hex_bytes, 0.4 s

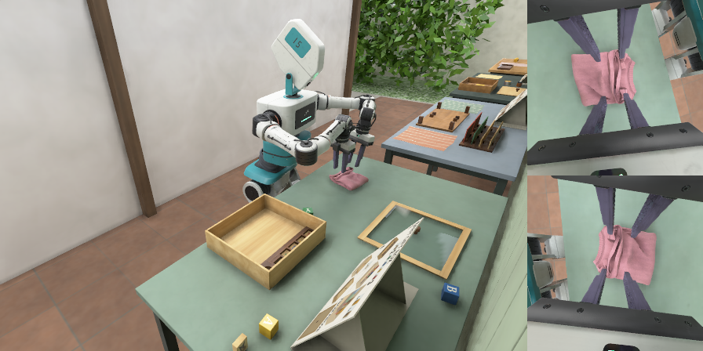R 365 719 1366, 6 99 14, 61 7 -79, 40. L 448 721 1429, -15 99 -3, -62 -7 79, 40. Base. Camera 801, -1 48 88, 100 3 0

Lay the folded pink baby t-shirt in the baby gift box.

7FE9CC7908F0803803A7C8286777846FF7F17C4A7B800800800
